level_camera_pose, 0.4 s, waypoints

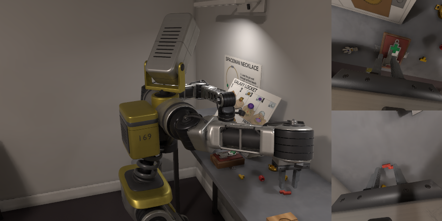R 403 593 855, 0 100 0, -100 0 -8, 36. L 237 563 1118, 0 100 0, 26 0 -97, 23. Base. Camera 636, -1 33 94, 100 4 0
R601648464500600500400500492036 L559641530500600500526500403023 B500500500

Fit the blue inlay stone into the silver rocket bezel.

L547638564500600500532500405023
